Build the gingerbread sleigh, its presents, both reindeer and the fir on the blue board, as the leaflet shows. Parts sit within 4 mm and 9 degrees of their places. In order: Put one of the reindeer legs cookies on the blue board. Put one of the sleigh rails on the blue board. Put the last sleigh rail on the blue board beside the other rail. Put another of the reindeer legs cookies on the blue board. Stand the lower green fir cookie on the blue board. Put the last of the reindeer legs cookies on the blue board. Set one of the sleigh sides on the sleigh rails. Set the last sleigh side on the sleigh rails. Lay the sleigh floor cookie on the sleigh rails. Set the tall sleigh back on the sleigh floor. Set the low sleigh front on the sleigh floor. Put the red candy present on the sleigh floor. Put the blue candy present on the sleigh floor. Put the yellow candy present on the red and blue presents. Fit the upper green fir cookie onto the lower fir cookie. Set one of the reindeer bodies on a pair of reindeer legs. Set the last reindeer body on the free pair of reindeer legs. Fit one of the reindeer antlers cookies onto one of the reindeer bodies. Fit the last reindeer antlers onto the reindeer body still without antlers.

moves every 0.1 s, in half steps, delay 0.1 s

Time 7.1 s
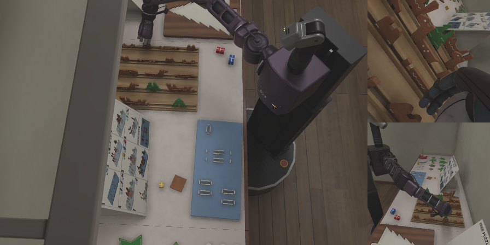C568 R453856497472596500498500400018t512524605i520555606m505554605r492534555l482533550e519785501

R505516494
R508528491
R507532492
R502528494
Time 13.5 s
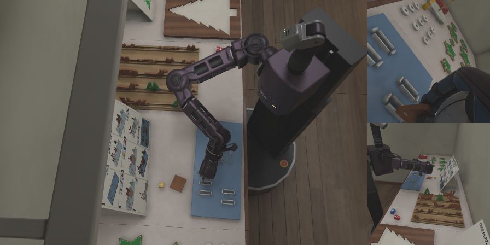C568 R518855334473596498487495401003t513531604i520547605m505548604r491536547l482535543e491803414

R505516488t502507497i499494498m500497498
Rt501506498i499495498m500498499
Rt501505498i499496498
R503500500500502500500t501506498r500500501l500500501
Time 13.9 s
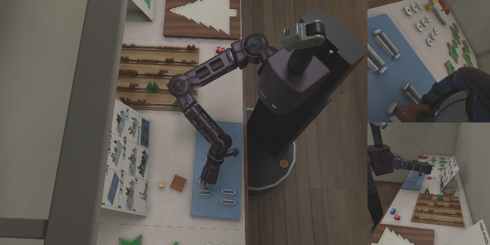C568 R518859332473596498487494401004t513531604i520547605m505548604r491536547l482535543e494806410

Rt501509497i499495498m499497498
R503500500500500500500t502512496i499494498m499496498
Rt502514495i498493497m499495497r500501499l500500499
Rt502515495i498491497m500494498
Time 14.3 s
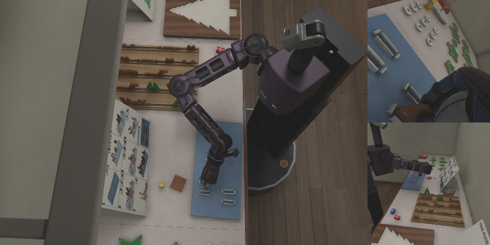C568 R519859332473596498486494401004t513531604i520547605m505548604r491536548l482535544e494806410

R500500497502502501500
R500502494504502501500
R500508494t502513495i498492497
R500512494t502510497i498494498m500496498
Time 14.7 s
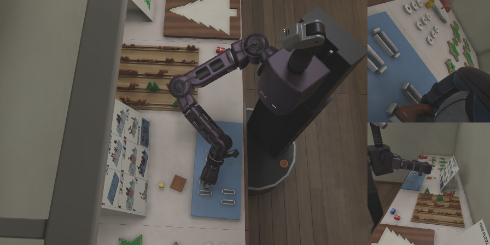C568 R518859331473596500485496401003t513531604i520547605m505548604r491537547l481535543e494806410

R501516498t501508497i499495498m500497498
R500514500t501506498i499496498m500498499
Rt501505498l501500501
R503502500r500499501
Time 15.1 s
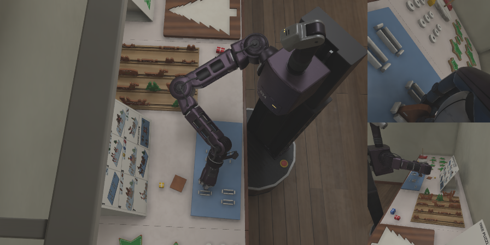C568 R518862331473596500485496401004t513531604i520547605m505548604r491537547l481535543e495808409

Rt501509497i499495498
Rt502513496i499493498m499495498
Rt502515494i499492497m499494497r500500499
Rl500501499
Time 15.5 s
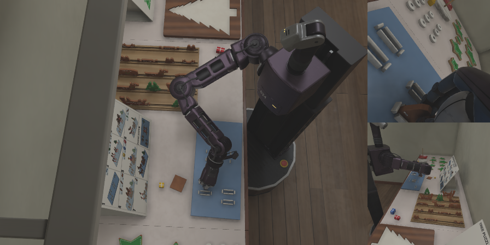C568 R518862331473596500485496401003t513531604i520547605m505548604r492536548l482535543e495808409

R503502500t502514495
Rt502513495
Rt502513496
Rm500495498
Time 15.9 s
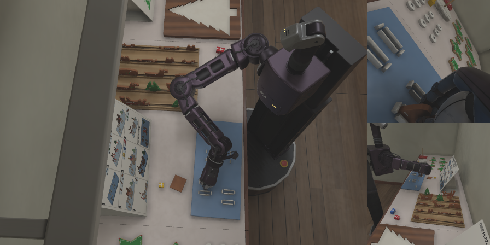C568 R518862331473596500485496401003t512531604i520546605m505548604r492536547l482535543e495808409

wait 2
Rt501506498i499496499m500497499
Rt500500499i500499500m499500500
Rt500498500i500502500m500502500
Rt500496500i500504500m500504500
Rt500494500i500508499m500507500r500500501l500499501
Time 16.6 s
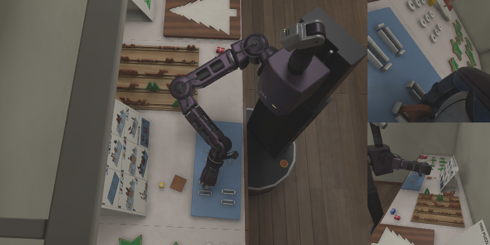C568 R518862331473596500485496401006t512529604i520548605m504549604r492536547l482535543e495808409

Ri500508500m500506501r500497503l501497503
Ri500505500m500503501r500498505l500499504
Rm501501501r500499503l500499503
R500486500r500500502l500500504
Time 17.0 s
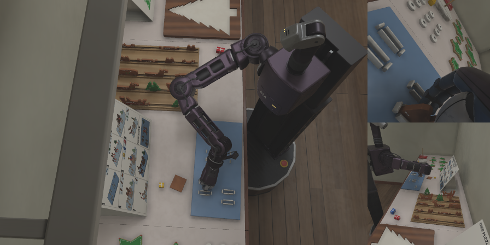C568 R518863331473596500485496401019t512524604i520555605m505555605r492533551l482533546e495808409

R500462500r500500502
R499448504l501499503
R497450513r500500502l500500501
R487460536501500498500r500500502l500500501e478468534
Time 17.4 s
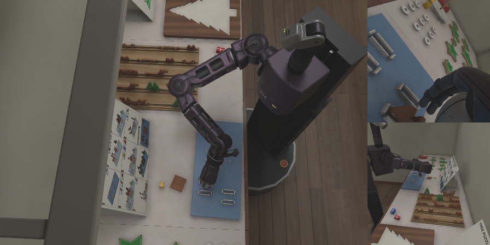C568 R518855332473596500485496401019t512523604i520555605m505555605r492534553l482533549e494805410

R472470569501498496500e471472573
R461478593501498496500r500500502e469474603
R457484604501498496500e476476619
R458488606502498494500e485474627
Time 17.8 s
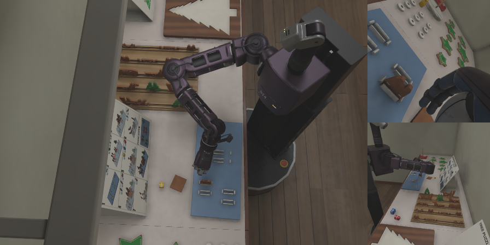C568 R511849347475597500486496401019t512523604i520555605m505555605r492534555l482533550e488799423

R459488605501496493500e498472631
R456490605e509470633
R455490607501498496500
R456492605501498493500
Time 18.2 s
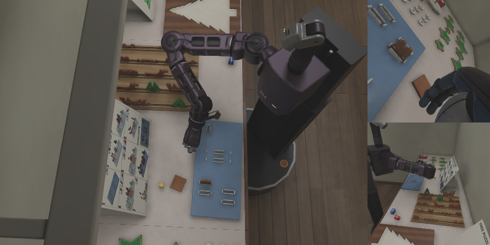C568 R502847369479598499488497401019t512523604i520555605m505555605r492534556l482533550e487794450

R455492607501498493500
R453494605502498494500
R455494604501498496500
R455496604500498494500
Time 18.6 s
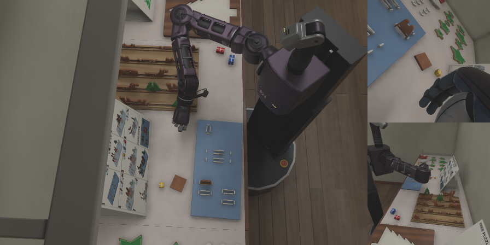C568 R492846391483599500490498401019t512523604i520555605m505555605r492534556l482533550e496788476

R456498602501496493500
R454498601502496494500
R454500601501496496500
R456500599501498496500
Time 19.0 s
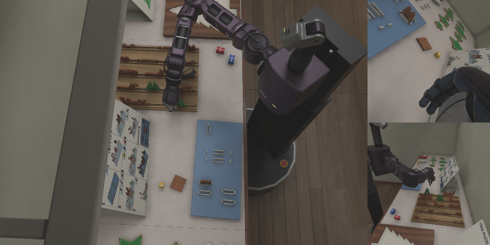C568 R483845412487599499492498400019t512523604i520555605m505555605r492534556l482533550e510784494

R456502599502498494500
R454502601502496494500
R453502605500496494500
R454504608500496494500
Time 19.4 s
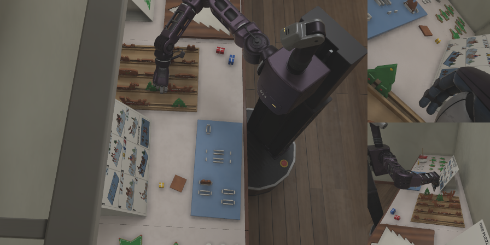C568 R474845433491600499494499400019t512523604i520555605m505555605r492534556l482533550e520782501

R454508608501496496500
R455512604502496494500
R456516599502498494500
R457522598502498494500
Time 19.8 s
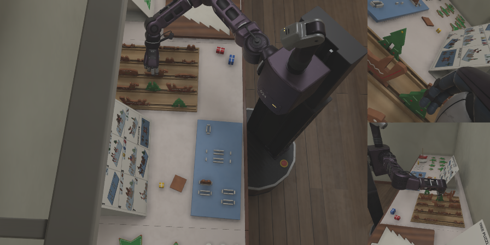C568 R464847456496600498496498400019t512523604i520555605m505555605r492534556l482533550e522782503

R454530598502498494500
R462538583
R471546557501498498500
R485540532503498500500
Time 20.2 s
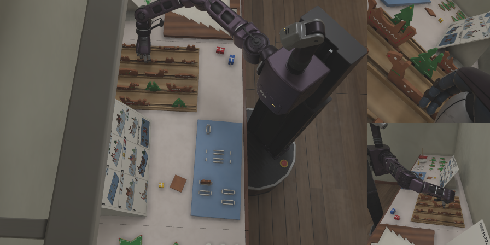C568 R456854475499600498497498400019t512523604i520555605m505555605r492534556l482533550e516784498

hold
hold
hold
hold
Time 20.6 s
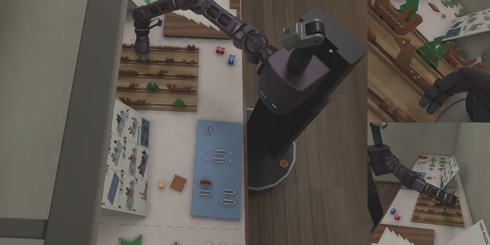C568 R454858478499600499497499400019t512523604i520555605m505555605r492534556l482533550e511786495

hold
hold
R501500496
hold
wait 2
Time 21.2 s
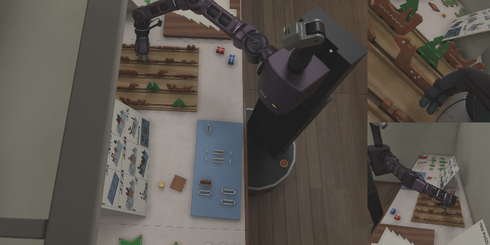C568 R454858477499600499497499400019t512523604i520555605m505555605r492534556l482533550e511786495

R501516498
R500534500
R500538500500500500500
R501532498
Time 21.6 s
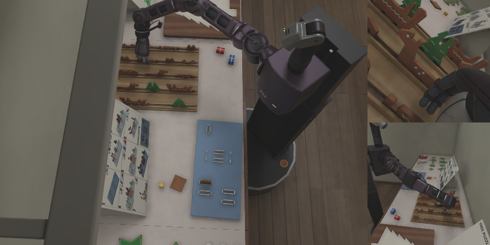C568 R454863477499600499497499400019t512523604i520555605m505555605r492534556l482533550e510787493

hold
R501504498
hold
hold
Rt501504500i500496500m500495500
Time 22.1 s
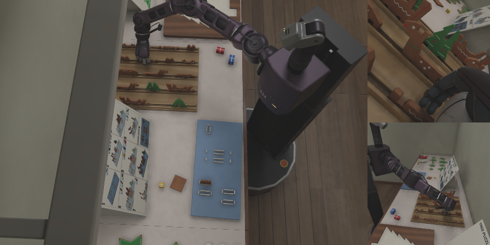C568 R454866478499600499497499400019t512523604i520555605m505555605r492534556l482533550e508789491

hold
Ri500495500m500495500
Rt500503501i500495500m500496500
Rt500503501
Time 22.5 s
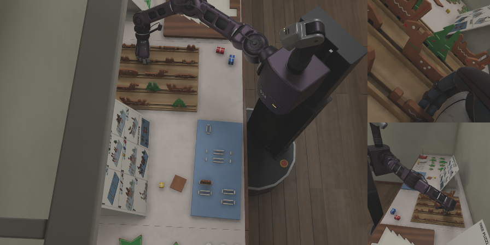C568 R454866478499600499497499400011t513527604i520551605m505550605r492534556l482533550e508789491

Rt500503500
Rt500504499i499497500m500497499
Rt501509497i499495499m499494498r500500498l501500498
R503496497t501511496i499494498m499493497
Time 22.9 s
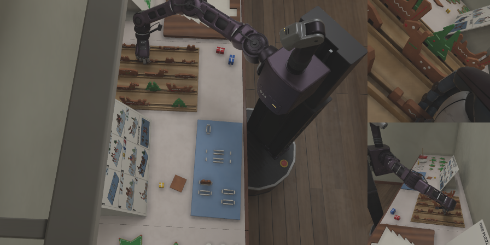C568 R454866478499600499497499400006t513529605i520548606m506548605r492534556l482533550e508789491

R504486498t501509497m500495498r500500497
R503472500t500507498i499496499l500500498
R503456500t500506499m500496499r500500498
R501450498t500505499i499497499r500500498l500500498
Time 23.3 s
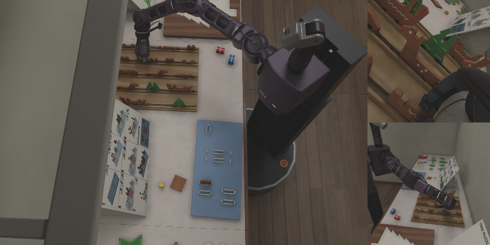C568 R454862478499600499497499400004t513530604i520547605m506547605r492533553l482533547e509788493

R501462498t500504499i500498499m499497499r500500498
R501484498t500504499m500498499r500501499l500501499
Rt500503499i500499499m500499499l500501500
Rr500501501l500500501
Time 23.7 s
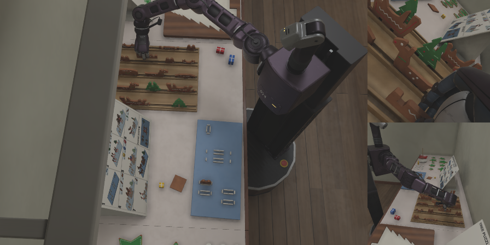C568 R454856478499600499497499400005t513529605i520547605m505546606r492534551l482534546e512785495

R502496494t500502499i500499500
R508480475r500500502l500499502
R515464455
R527452433
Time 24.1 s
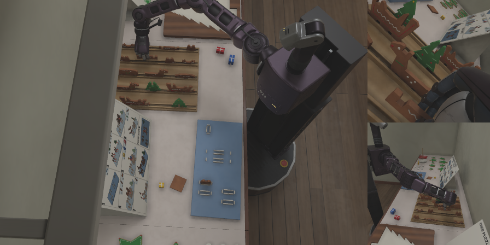C568 R455854475499600499497499400005t513529605i520547606m505547605r492534552l482533547e513785496

R535448417t500503499
R542452406t500504499
R543460402
R541470401t500505499r500500499
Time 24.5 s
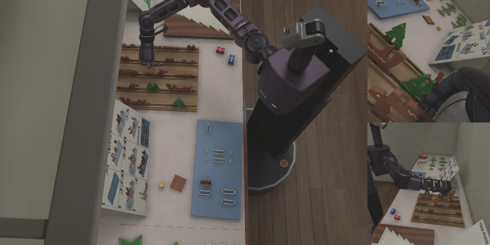C568 R462845458499600500497500400005t513529604i520547606m505547605r492534553l482533548e520782501

R540478399i500498499m500498499l501501499
R541486401497502500500t500504499
R541492401t500503499
R541498401t500502499
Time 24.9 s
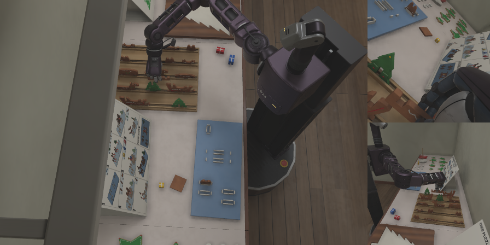C568 R470840438498600499496499400005t513529605i520547605m506547605r492534552l482534547e520781501

R540504399500500500500i499499500
R537510397t500504499
R538514395t501507498i499497499m500497499
R541518398t501509498m499496499r500501498l500500499
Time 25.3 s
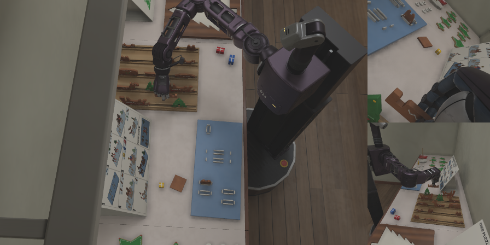C568 R478842417498600500496499400005t513529604i520547606m506547605r492534552l483534547e513783496

R541520401t501508498l500500498e447514446
R540526402t500506499
R537530402499502502500t500505499m500497499r499500499
R539538407t500504499i500498499m500498499
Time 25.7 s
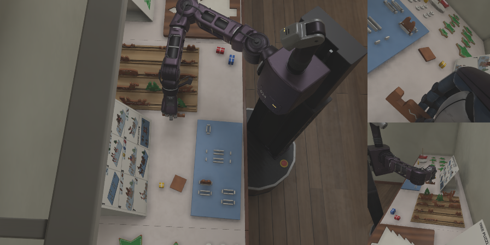C568 R486847397498600499496499400004t513529605i520547605m505546606r492535550l482534545e502786484

R538540414t500503499l500500501
R531542431t500502499r500500501
R521540452i500499500m500499499r500500502l500500502
R513526476
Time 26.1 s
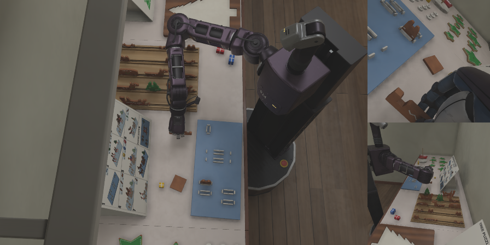C568 R493855381498600499496499400005t513528605i520547605m505546606r491535550l482534546e493793469

R507508492r500499502
Rt500505499i499498499m500498499
hold
Rt501506499r500501499
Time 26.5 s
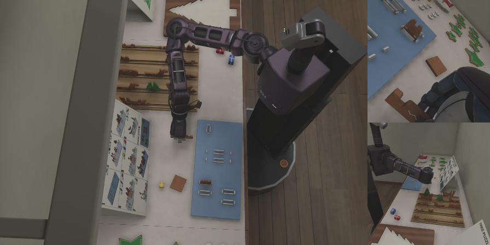C568 R494857379498600499496499400005t513529604i520547605m505547605r491534553l482534547e492795466

R501500498m500497499l500500499
Rt501504499
R502500501t500503499m500498499
hold
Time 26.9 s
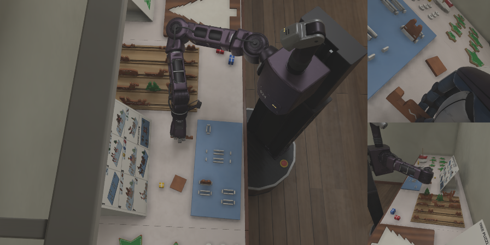C568 R494857379498600499496499400005t513529605i520547605m505546605r492535552l482534546e492795466

Rt500502499l501500501
R501500498i500499500r500499501
hold
Rt500507498i500498499m500498499 B496500500
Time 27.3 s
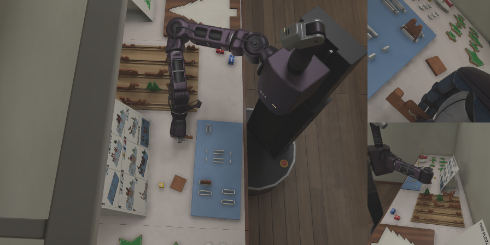C568 R493858379498600499496499400005t513528605i520547605m505546605r492534552l482534547e492795466

Rt500508498i499496499m500497499r500501499l500500499 B484498500
Rr500500498l500500498 B467497500
B453495500
Rt501506498r500500498 B448495500
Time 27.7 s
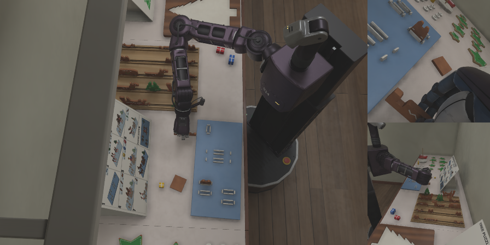C568 R499858384498600499496499400004t513530604i520547605m506547606r492534551l482534546e497795471

Rt500504499i500498499 B451495500
Rt500503499m500497499 B460497500
Rt500503499i500499499m500498499r500500501l500500501 B477498500
Rt500502499r500500502
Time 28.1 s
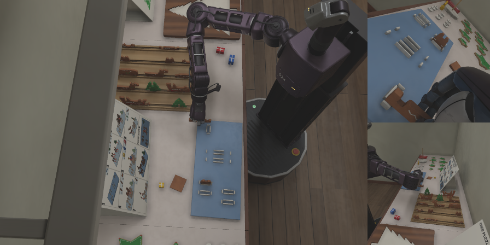C568 R515857398498600499496498400005t512529605i520547605m506546606r492534550l482534545e512795484

Ri500499500l500500502
Rt501505499
Rt501509498i499497499m499497499
Rt501510497i499496498m499496498r500501498l500500498
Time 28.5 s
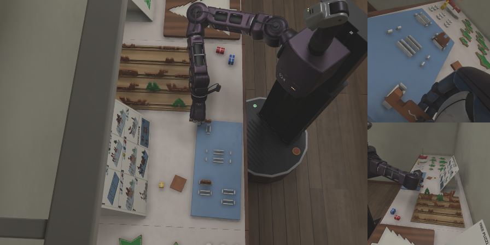C568 R514858397498600499496499400005t513529604i520547605m506546605r492534552l482534547e513795485

Rt501508498r500500498
Rt500505498i499497499m500496498r500500498
Rt500505499m500497499r500500499
hold
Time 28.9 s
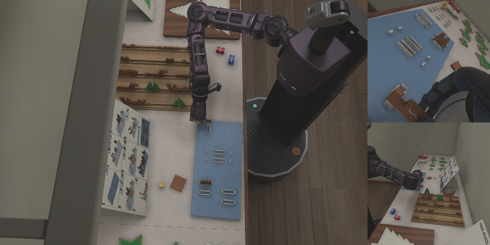C568 R514858398498600499496499400004t513529604i520547605m505546605r492535550l482534545e513795485

Rt500507498
R504500495t500506498i500497499
R513500469t500504499i500498500
R526502440t500503500m500498499r500500501l501500501
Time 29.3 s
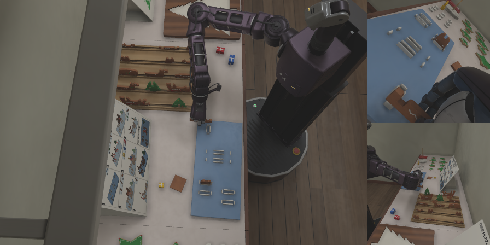C568 R514858397498600499495499400004t513529604i520547605m505546606r492535550l482534545e513795485

R537500415t500502499r500500502
R543496402l501500502
R545492396i500499499r500499502
R545492393500502503500m500499499l500500502e494518388
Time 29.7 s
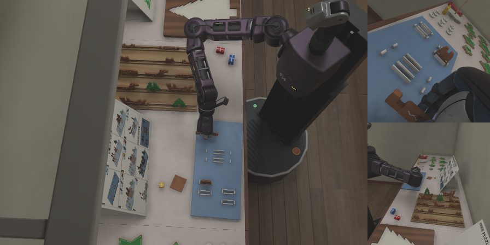C568 R522858379498600499496499400005t512528604i520546606m505546605r492535551l482534546e510800470

R545498393t500503500r500499502e501516389
R546506399t501506499i500498500m500498499r500500501e510518394
R534516424t501511497i499496499m500495498r500501498l500500499
R522522453t501510497r500500498l500500498
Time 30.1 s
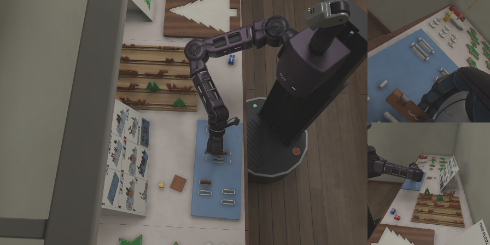C568 R531858358497600500495500400005t513529605i520547605m506546605r492534553l482534548e510804447

R510516479t501507498m499496498r500500498
Rt500505499i500497499m499497499r500501498l500500498
R503500500t500504499i500498499
Rt500503499m500498499r500501500l501500500
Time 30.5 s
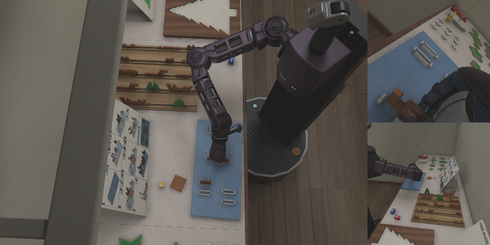C568 R532861354497600499495499400004t513529605i520546605m505546605r492535550l482534546e512806440

Ri500499499r500499502l500500501
Rt500503499m500498499l500500502
R501500498i500499500r500499502
R500502500500502497500l500500502
